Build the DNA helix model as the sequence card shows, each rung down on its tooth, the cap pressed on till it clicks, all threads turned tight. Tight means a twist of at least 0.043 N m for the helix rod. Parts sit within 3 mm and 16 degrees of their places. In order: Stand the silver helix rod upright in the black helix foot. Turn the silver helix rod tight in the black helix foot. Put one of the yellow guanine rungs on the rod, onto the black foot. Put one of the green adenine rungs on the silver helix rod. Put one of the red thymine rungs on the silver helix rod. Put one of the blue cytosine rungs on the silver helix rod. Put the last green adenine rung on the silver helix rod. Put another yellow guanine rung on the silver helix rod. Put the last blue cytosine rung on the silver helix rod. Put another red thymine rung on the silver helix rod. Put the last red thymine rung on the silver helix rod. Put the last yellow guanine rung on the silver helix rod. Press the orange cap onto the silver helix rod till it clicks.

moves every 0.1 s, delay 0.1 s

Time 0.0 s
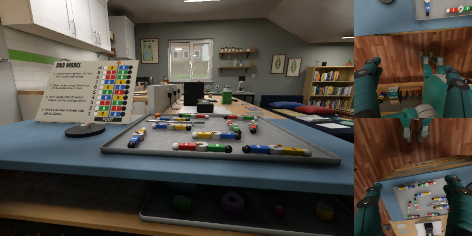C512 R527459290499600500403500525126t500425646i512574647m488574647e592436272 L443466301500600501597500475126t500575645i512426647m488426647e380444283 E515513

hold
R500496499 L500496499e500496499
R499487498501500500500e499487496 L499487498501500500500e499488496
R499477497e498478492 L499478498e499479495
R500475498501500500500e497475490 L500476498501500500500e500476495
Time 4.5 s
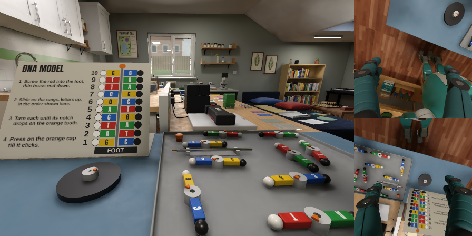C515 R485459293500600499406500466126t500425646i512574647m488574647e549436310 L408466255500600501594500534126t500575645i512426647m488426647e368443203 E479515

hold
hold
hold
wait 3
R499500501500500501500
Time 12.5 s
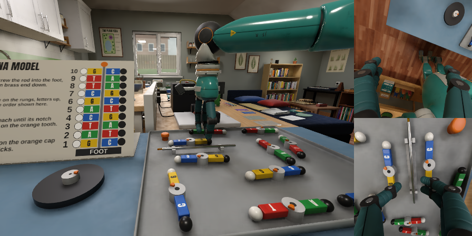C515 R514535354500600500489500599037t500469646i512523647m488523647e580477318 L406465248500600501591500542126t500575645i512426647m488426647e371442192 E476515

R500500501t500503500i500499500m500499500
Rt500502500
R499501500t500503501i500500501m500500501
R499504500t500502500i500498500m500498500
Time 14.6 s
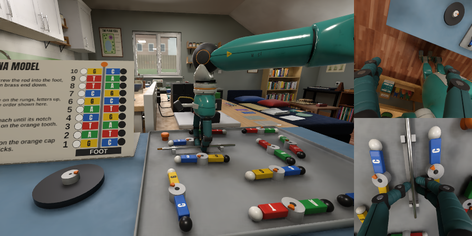C515 R513546355500600500489500599008t500488646i512513646m488513646e578482318 L406465248500600501591500542126t500575645i512426647m488426647e371442192 E476515

Rt500500499i500495500m500500499
Rt500506497i500497498m500496498
R500501500t500515492i500490495m500489495
Rt500524487i500484492m500482492
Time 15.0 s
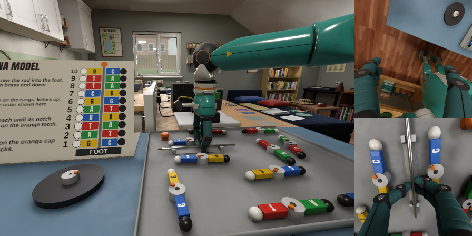C515 R513546355500600500489500599005t500488646i512510647m488511646e578482318 L406465248500600501591500542126t500575645i512426647m488426647e371442192 E476515

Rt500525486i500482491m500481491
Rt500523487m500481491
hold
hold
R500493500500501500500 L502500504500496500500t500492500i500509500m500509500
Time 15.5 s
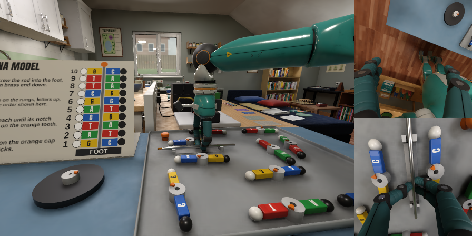C515 R513546355500600500489500599002t500491645i512510646m488510646e578482318 L406465248500600501591500542126t500575645i512426647m488426647e371442192 E476515

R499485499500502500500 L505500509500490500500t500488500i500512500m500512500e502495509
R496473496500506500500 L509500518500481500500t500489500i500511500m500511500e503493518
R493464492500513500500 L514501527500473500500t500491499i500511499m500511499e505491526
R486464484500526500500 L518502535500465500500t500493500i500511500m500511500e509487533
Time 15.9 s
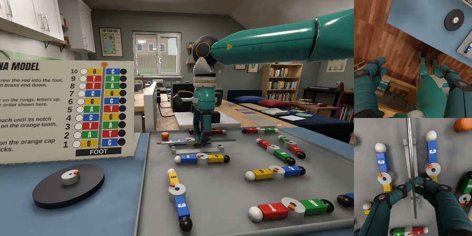C515 R512540354500600500493500600002t500491645i512510646m488510646e578480318 L408465252500600501583500555110t500564646i512437647m488437647e371441197 E476515

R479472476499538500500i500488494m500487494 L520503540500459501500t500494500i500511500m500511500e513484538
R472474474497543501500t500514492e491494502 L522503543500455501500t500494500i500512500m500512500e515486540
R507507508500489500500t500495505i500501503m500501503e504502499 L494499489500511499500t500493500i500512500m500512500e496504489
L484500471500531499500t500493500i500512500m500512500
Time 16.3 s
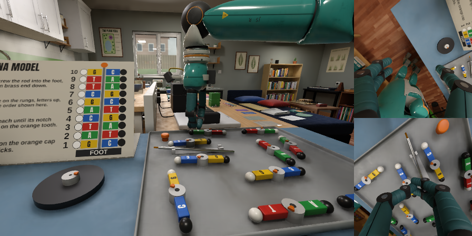C515 R504526345499600499541501591000t500500641i512504643m488503644e575475319 L417467268500600500539500592090t500556646i512450647m488450647e376435212 E476515

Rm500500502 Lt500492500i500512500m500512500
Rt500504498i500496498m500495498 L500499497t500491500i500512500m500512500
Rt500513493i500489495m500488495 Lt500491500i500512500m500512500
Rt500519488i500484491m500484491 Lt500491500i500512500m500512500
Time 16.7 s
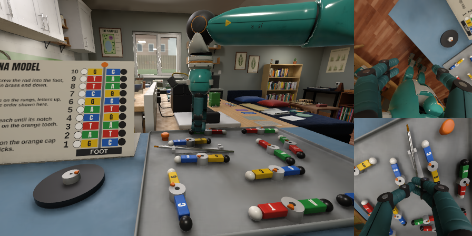C515 R509531350500600500517500599000t500497645i512505646m488505647e577476319 L413466261500600500562500578066t500547646i512464647m488464647e373438206 E476515

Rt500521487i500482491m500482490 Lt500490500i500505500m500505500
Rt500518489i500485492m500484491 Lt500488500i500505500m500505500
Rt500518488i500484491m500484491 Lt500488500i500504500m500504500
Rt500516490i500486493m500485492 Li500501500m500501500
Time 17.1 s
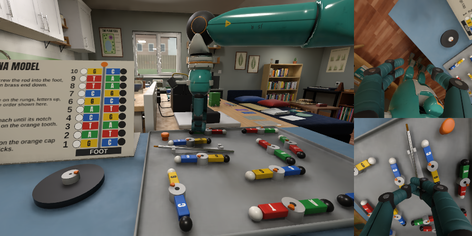C515 R509531349500600500517500599000t500501643i512503645m488502645e577476319 L413466261500600500562500578045t500536646i512474647m488474647e373438206 E476515

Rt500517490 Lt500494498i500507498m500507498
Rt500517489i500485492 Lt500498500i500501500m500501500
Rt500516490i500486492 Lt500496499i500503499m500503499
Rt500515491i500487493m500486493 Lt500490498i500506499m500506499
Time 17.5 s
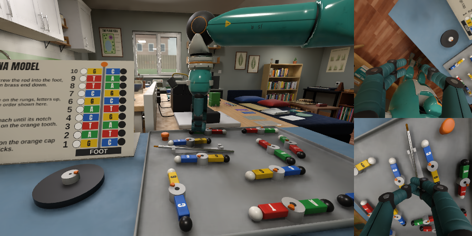C515 R509531350500600500517500599000t500501643i512503645m488502645e577476319 L413466261500600500562500578031t500527645i512478646m488478646e373438206 E476515

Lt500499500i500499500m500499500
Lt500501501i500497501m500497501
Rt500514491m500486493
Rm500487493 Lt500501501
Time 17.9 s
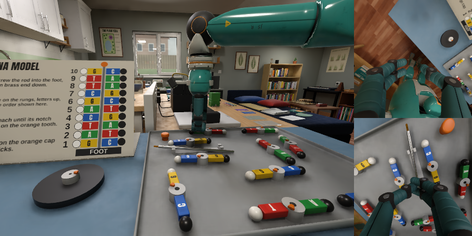C515 R509531350500600500517500599000t500500643i512503645m488503645e577476319 L413466261500600500562500578028t500524645i512478646m488478646e373438206 E476515

hold
Rt500515491m500486493
hold
hold
Rt500514492i500487494m500487493
Ri500488494
Rt500513492
Ri500488494m500488494
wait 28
R494500501500499500500
R486500503500498501500
R473500506501496501500 L500500500
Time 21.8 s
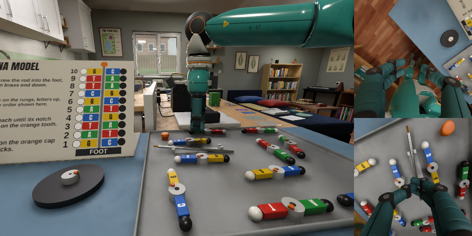C515 R507531350500600500516500599000t500500643i512503645m488503646e576476319 L413466261500600500562500578030t500524646i512477647m488477647e373438206 E476515

R464500508501495502500
R459499509500494503500
R461499509500494502500
R470500507501496502500
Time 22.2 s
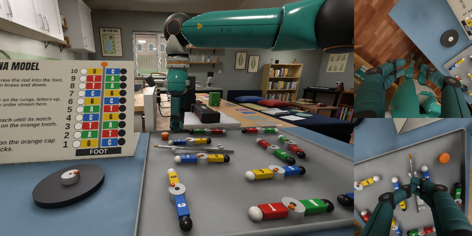C515 R492531353496600500508501600000t500500643i512503645m488503646e564477321 L413466261500600500562500578030t500524646i512477647m488477647e373438206 E476515

R480500504501497502500
R491500502
hold
hold
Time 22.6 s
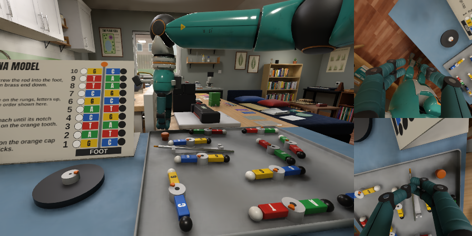C515 R484531354495600500505500600000t500500643i512503645m488503646e555478322 L413466261500600500562500578030t500524646i512477647m488477647e373438206 E476515

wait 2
Rt500507495i500493496m500493496
Rt500494500i500504499m500504499
Rt500483502i500514501m500514501
Rt500481502i500515501m500515501
Rt500485503m500513502
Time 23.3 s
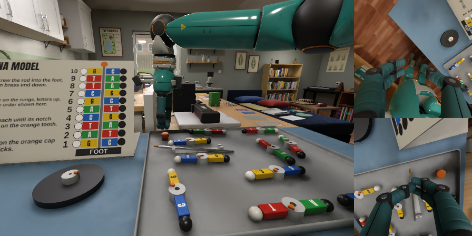C515 R484531354495600500505500600000t500495643i512506645m488506645e555478322 L413466261500600500562500578030t500524646i512477647m488477647e373438206 E476515

Rt500493501
Rm500503500
hold
hold
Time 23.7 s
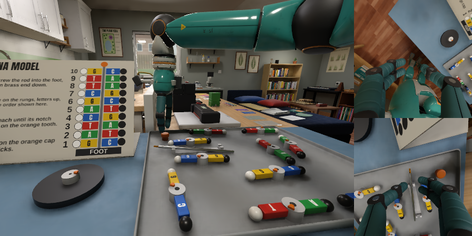C515 R484531354495600500505500600021t500480645i512519646m488519646e555478322 L413466261500600500562500578030t500524646i512477647m488477647e373438206 E476515

hold
R500505500
R500512500
R500520500
R500523500
R500521500
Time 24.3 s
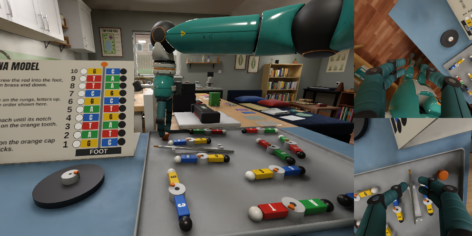C515 R484536355495600500505500600021t500480645i512519646m488519646e555480321 L413466261500600500562500578030t500524646i512477647m488477647e373438206 E476515

R500516500
R500513500
R500511500
R500509500
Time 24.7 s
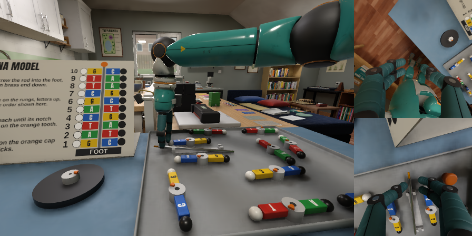C515 R484543354495600500505500600021t500480645i512519646m488519646e555484321 L413466261500600500562500578030t500524646i512477647m488477647e373438206 E476515

R500508500
R500505500
hold
hold
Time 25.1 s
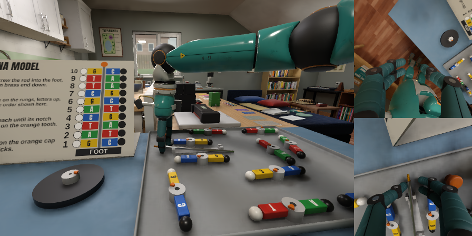C515 R484547355495600500505500600022t500480645i512519646m488519646e554485321 L413466261500600500562500578030t500524646i512477647m488477647e373438206 E476515

Rt500504500i500497500m500496500
Rt500505500i500496500
Rt500505500m500496500
Rt500505500i500496500m500495500
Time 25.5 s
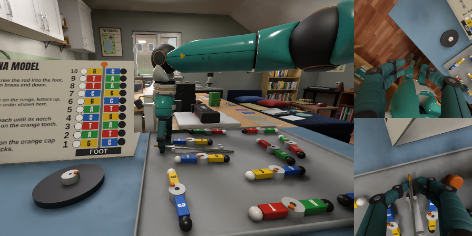C515 R484547354495600500505500600015t500483645i512516646m488516646e555485321 L413466261500600500562500578030t500524646i512477647m488477647e373438206 E476515

Rt500505500i500496500m500495500
Rt500505500i500496500m500495500
Rt500505500i500496500m500495500
Rt500505500i500496500m500495500
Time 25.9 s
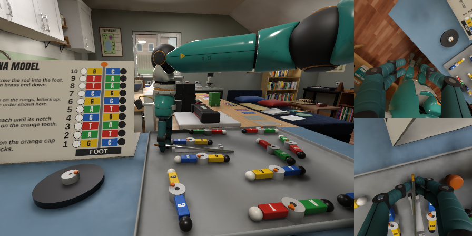C515 R484547354495600500505500600006t500489646i512512646m488511647e555485321 L413466261500600500562500578030t500524646i512477647m488477647e373438206 E476515

Rt500500499i500496500m500500499
Rt500505497i500497499m500496498
Rt500515493i500490496m500489495
Rt500523487i500484492m500482492
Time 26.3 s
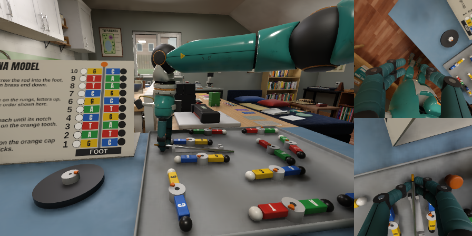C515 R484547355495600500505500600003t500490645i512510647m488510646e555485321 L413466261500600500562500578030t500524646i512477647m488477647e373438206 E476515

Rt500523487i500483491m500481491
Rt500517490i500487493m500485493
R500498500t500514492m500487494
R500494500i500489495m500488494
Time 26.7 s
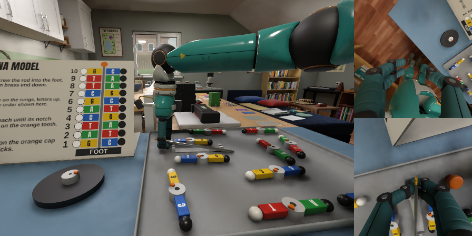C515 R484547355495600500505500600000t500500641i512504644m488504644e555485321 L413466261500600500562500578030t500524646i512477647m488477647e373438206 E476515

R500490500t500513493
R500489500i500490495m500488494
R500489500
R500489500i500489495
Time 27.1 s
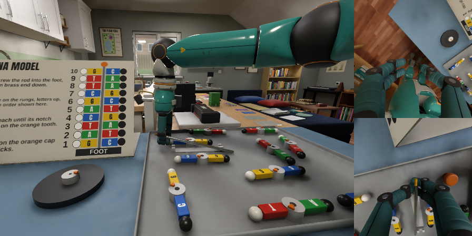C515 R484543354495600500505500600000t500500642i512504644m488504644e555484321 L413466261500600500562500578030t500524646i512477647m488477647e373438206 E476515

R500489500
R499490500t500510494i500491496m500490495
R499493500t500505498i500495498m500494498
Rt500502499i500498499m500496499
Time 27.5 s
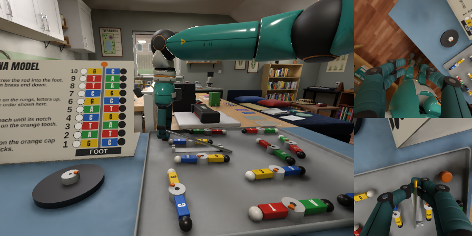C515 R484538355495600500505500600000t500500642i512504644m488504644e555481321 L413466261500600500562500578030t500524646i512477647m488477647e373438206 E476515

R500499500
Ri500497499
hold
Rt500498502i500502502m500501501
Rt500473509i500518506m500520506
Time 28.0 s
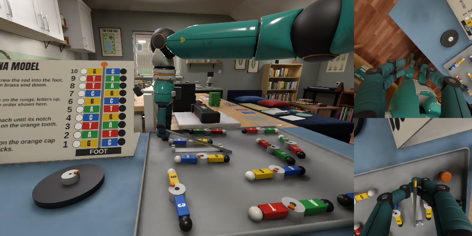C515 R484538355495600500505500600000t500498643i512505645m488504645e555481321 L413466261500600500562500578030t500524646i512477647m488477647e373438206 E476515

Rt500446509i500557505m500558505
Rt500438503i500565500m500565500
Rt500453496i500550495
Rt500474494m500523494
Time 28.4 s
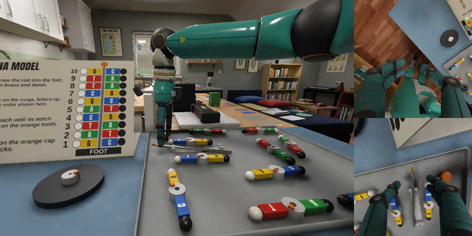C515 R484538355495600500505500600080t500453653i512550653m488550653e555481321 L413466261500600500562500578030t500524646i512477647m488477647e373438206 E476515

Rt500486494m500509496
hold
Rm500502499
Rt500504500i500496500m500496500
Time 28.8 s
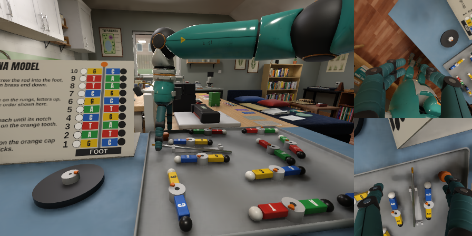C515 R484538355495600500505500600126t500426646i512573647m488573647e555481321 L413466261500600500562500578030t500524646i512477647m488477647e373438206 E476515

Rt500506500m500495500
Rt500506500i500496500m500495500
Rt500504500i500496500m500496500
Rt500503500i500496500m500496500
Rt500503500i500496500m500496500
Rt500503500i500496500m500496500
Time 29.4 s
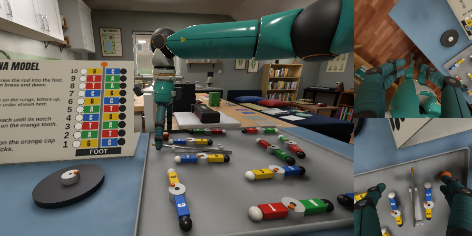C515 R484538355495600500505500600114t500434646i512565647m488565647e555481321 L413466261500600500562500578030t500524646i512477647m488477647e373438206 E476515

Rt500503500i500496500m500496500
Rt500503500m500496500
Rt500503500i500497500m500496500
Rt500503500i500497500m500496500
Rt500503500i500497500m500496500
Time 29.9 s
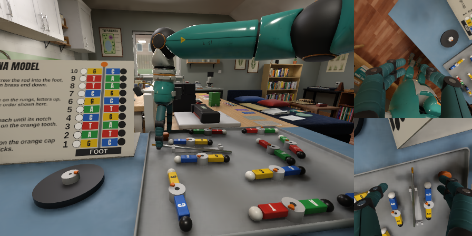C515 R484538355495600500505500600106t500437646i512561647m488560647e555481321 L413466261500600500562500578030t500524646i512477647m488477647e373438206 E476515

Rt500503500i500497500m500496500
Rt500503500i500497500m500496500
Rt500503500i500496500m500496500
Rt500503500m500496500
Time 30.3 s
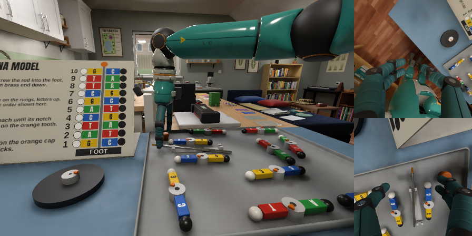C515 R484538355495600500505500600096t500442646i512557647m488554647e555481321 L413466261500600500562500578030t500524646i512477647m488477647e373438206 E476515

Rt500503500i500496500m500496500
Rt500503500i500496500m500496500
Rt500503500m500496500
Rt500503500i500496500m500496500
Rt500504500i500496500m500496500
Ri500496500m500496500
Rt500504500i500496500m500496500
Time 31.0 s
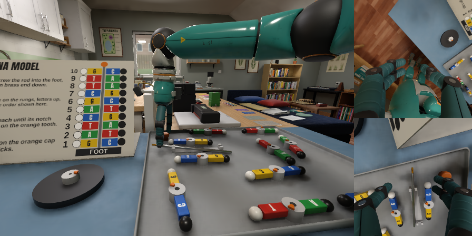C515 R484538355495600500505500600085t500447646i512550647m488548647e555481321 L413466261500600500562500578030t500524646i512477647m488477647e373438206 E476515

Rt500503500i500496500m500495500
Rt500504500i500496500m500495500
Ri500496500m500495500
Rt500504500i500496500m500495500
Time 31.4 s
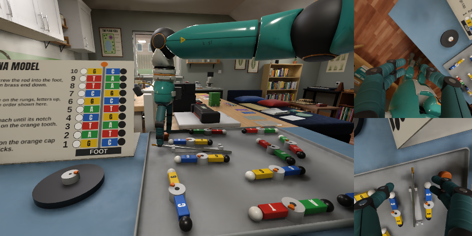C515 R484538355495600500505500600076t500451646i512546647m488543647e555481321 L413466261500600500562500578030t500524646i512477647m488477647e373438206 E476515

Ri500495500m500495500
Rt500504500i500495500m500495500
Rt500504500i500495500m500495500
Rt500504500i500495500m500495500
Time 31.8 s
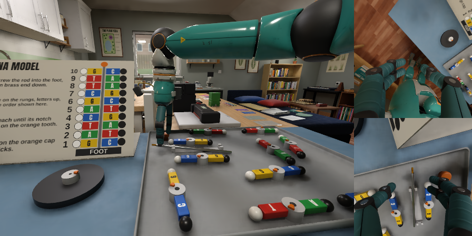C515 R484538355495600500505500600067t500455646i512541647m488537647e555481321 L413466261500600500562500578030t500524646i512477647m488477647e373438206 E476515

Rt500505500i500495500m500495500
Rt500505500i500495500m500495500
Rt500505500i500495500m500495500
Rt500505500i500495500m500494500
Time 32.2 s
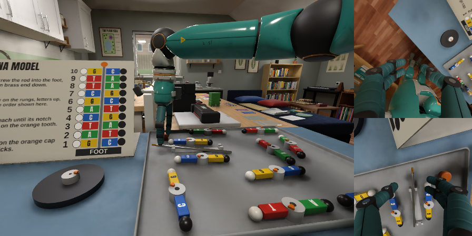C515 R484538355495600500505500600056t500460646i512535647m488532647e555481321 L413466261500600500562500578030t500524646i512477647m488477647e373438206 E476515

Rt500505500i500494500m500494500
Rt500505500i500494500m500494500
Rt500505500i500494500m500494500
Rt500505500i500494500m500494500
